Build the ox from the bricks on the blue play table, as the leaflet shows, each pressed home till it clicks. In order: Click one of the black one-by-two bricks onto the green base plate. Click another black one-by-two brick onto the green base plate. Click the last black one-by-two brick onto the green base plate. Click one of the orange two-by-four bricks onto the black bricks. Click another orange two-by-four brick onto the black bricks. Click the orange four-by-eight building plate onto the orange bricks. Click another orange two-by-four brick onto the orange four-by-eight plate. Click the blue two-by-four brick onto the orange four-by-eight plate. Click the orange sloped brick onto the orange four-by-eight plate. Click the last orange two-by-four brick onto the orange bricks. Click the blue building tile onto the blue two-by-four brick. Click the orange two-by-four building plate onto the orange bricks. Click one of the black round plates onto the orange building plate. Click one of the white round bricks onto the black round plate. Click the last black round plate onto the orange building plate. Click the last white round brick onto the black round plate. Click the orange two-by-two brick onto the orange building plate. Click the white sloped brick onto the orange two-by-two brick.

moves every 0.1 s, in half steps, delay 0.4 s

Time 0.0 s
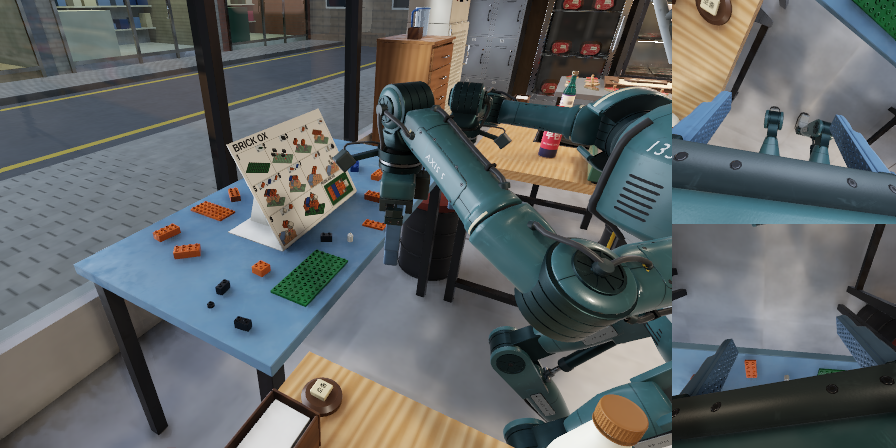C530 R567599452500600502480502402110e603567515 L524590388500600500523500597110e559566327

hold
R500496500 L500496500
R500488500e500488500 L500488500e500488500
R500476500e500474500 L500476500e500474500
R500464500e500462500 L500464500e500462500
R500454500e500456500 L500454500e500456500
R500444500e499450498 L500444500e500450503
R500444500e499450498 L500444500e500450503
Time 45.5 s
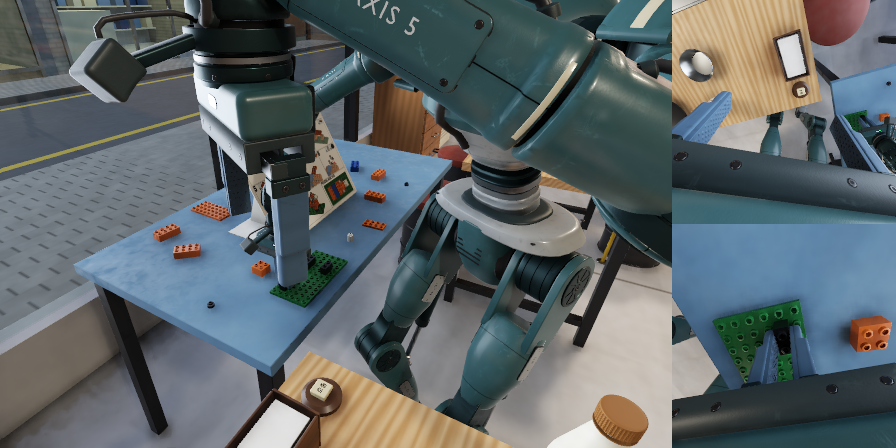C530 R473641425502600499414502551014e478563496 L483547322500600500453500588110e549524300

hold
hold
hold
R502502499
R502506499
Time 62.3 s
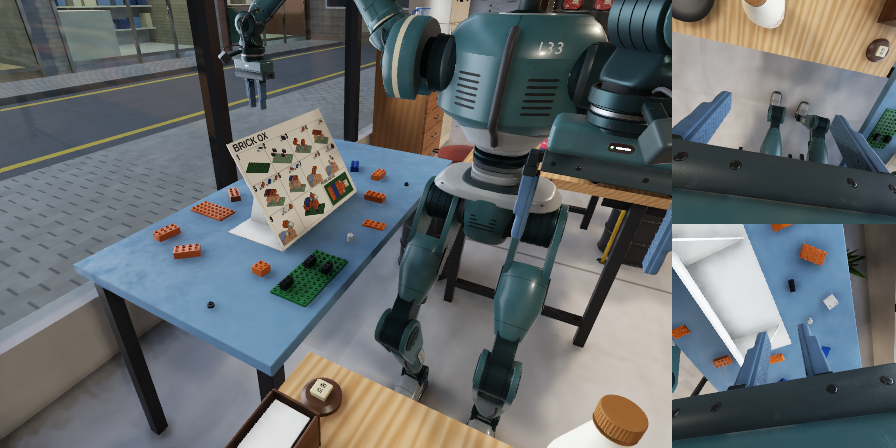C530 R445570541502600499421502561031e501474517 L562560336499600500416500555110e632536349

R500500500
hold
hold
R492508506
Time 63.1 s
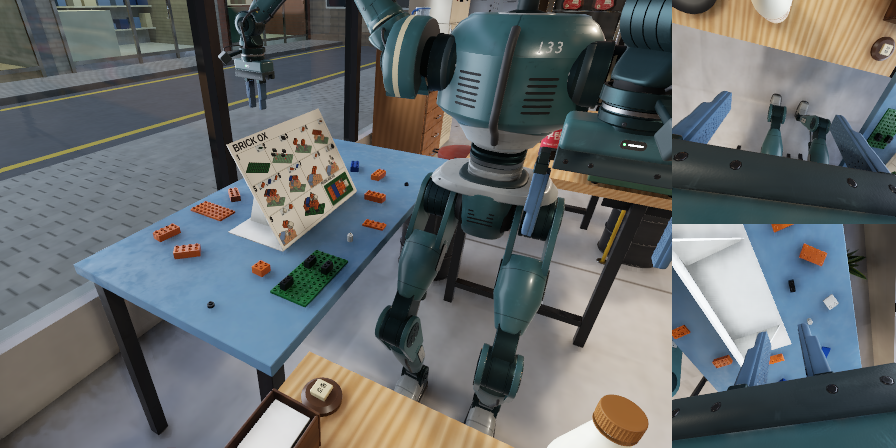C530 R445571541502600499421502561031e500474517 L565560337499600500415500553110e634536351

R478572520
R486578511
R492580503
R497582500
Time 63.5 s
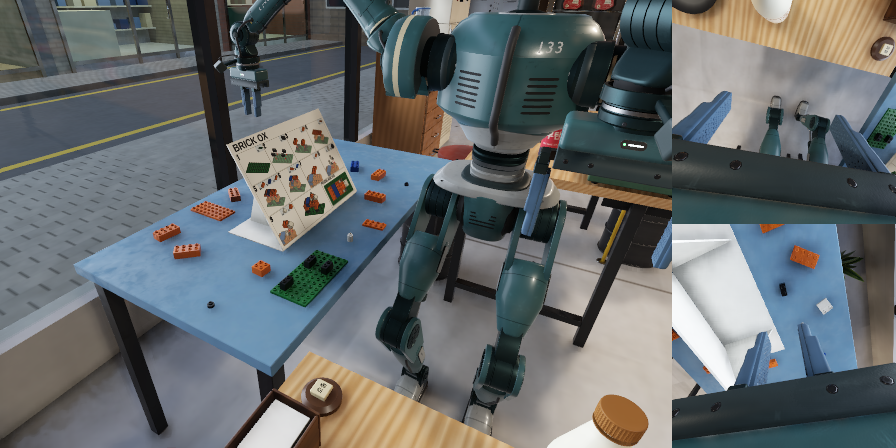C530 R439578546502600499421502561031e495480520 L565560337499600500415500553110e634536351

R500582500
R501572502
R501558502
R501540502
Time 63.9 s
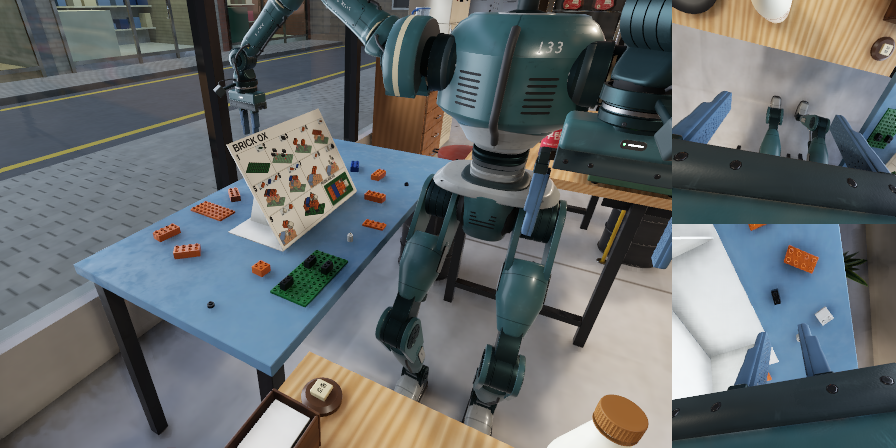C530 R437597548502600499420502560031e486493526 L565560337499600500415500553110e634536351

R503528500
R501514502
R500504500
hold
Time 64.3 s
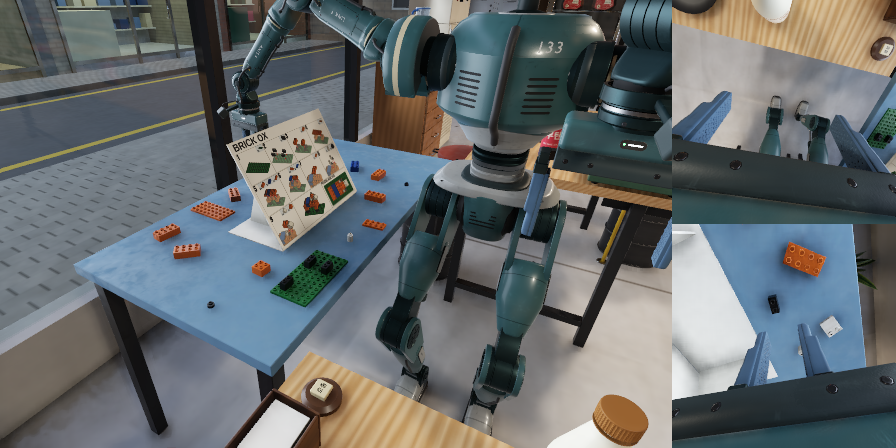C530 R437610548502600499420502560031e482501527 L565560337500600500415500553110e634536351

hold
R502512499
R505530496
R512554493
R515568490
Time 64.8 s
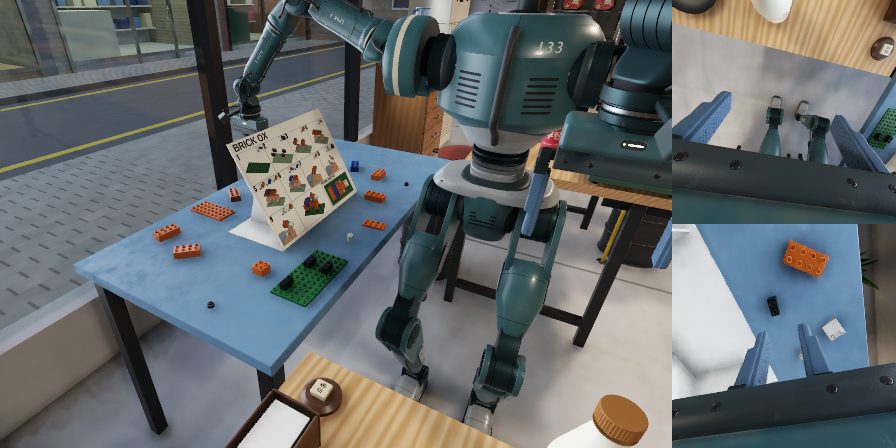C530 R437612548502600499420502560031e482503528 L565560337500600500415500553110e634536351

R515570490
R512562493
R509548495
R508532497
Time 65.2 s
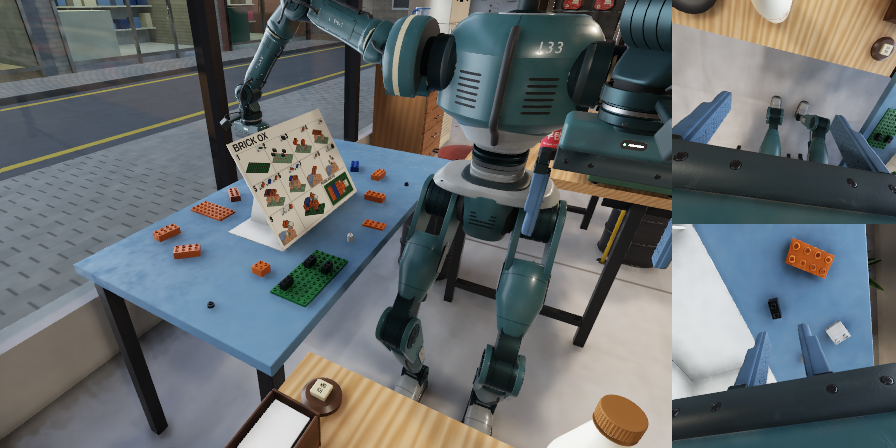C530 R439619547502600499420502560031e479509528 L565560337500600500415500553110e634536351

R504516499
hold
hold
hold
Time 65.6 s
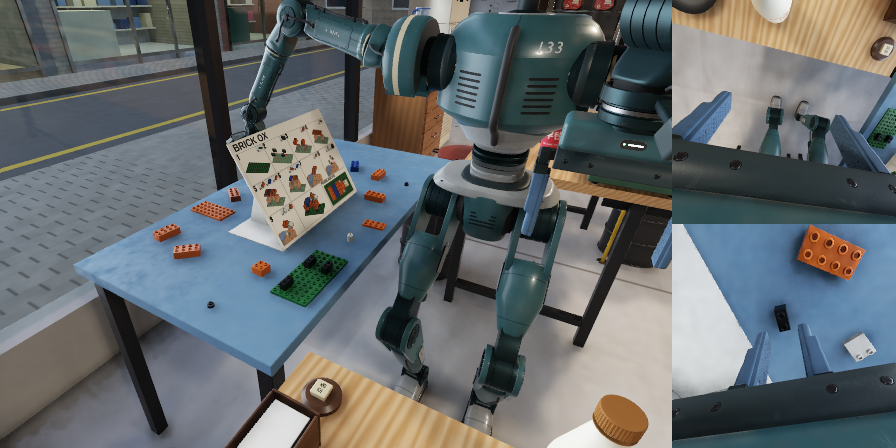C530 R441631546502600499420502560031e477516529 L565560337500600500415500553110e634536351

R500506500
R499514498500500500503
R498528497
R496534498500500500496
R499534498
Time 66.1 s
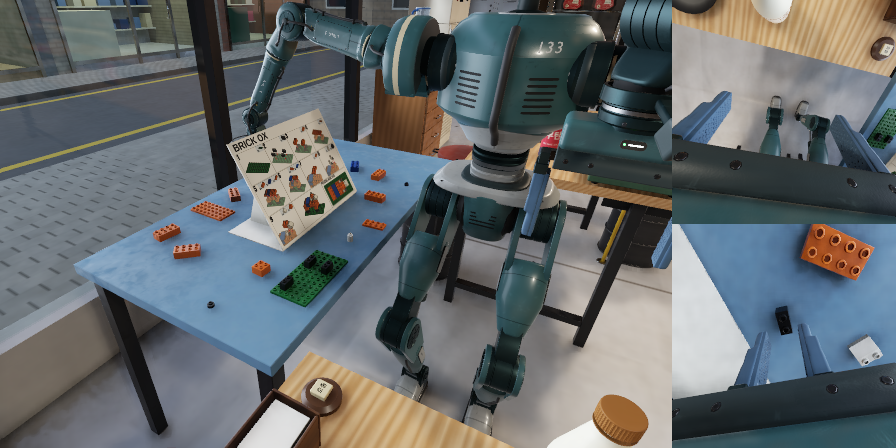C530 R442633546502600499420502560031e477516529 L565560337500600500415500553110e634536351

R500528500
R500522500
R500514500
R500506500
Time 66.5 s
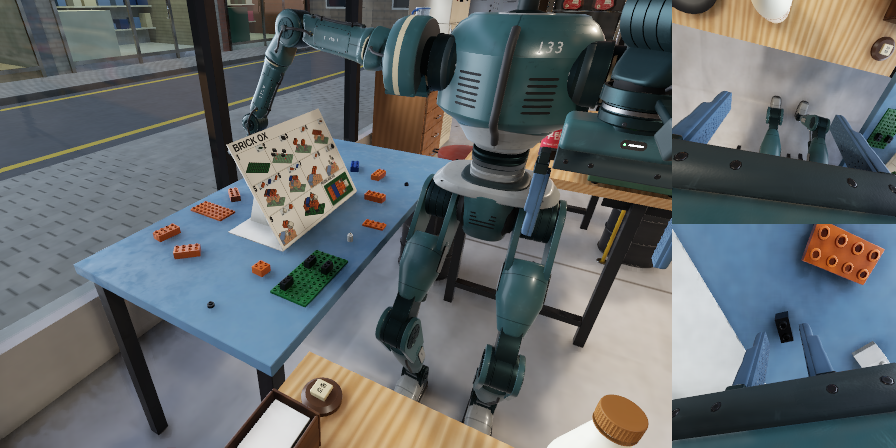C530 R441638545502600499420502560030e475523529 L565560337500600500415500553110e634536351

hold
hold
R500500500500500500469
hold
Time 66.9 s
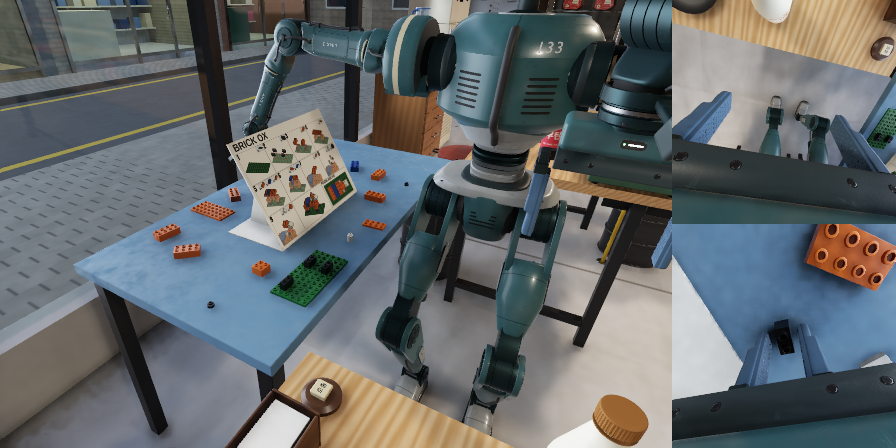C530 R441642545502600499420502560030e475525528 L565560337500600500415500553110e634536351

hold
hold
hold
hold
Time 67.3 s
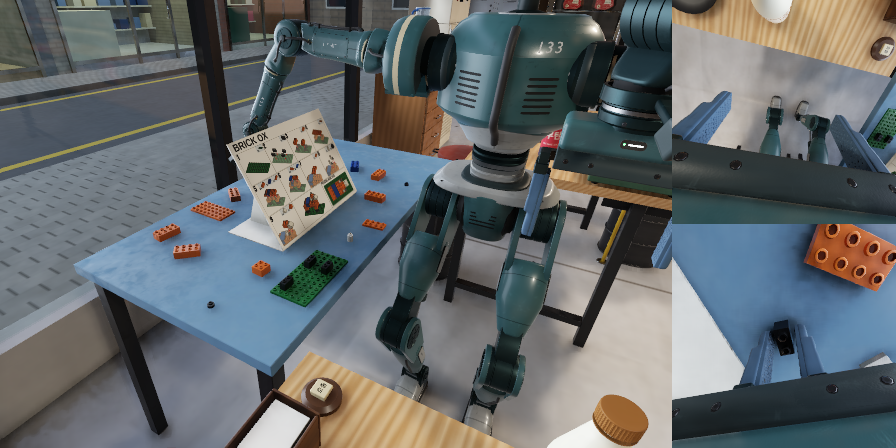C530 R441643545502600499420502560015e475526528 L565560337500600500415500553110e634536351

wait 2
Re507502512
hold
Re511502517
hold
Re512502516
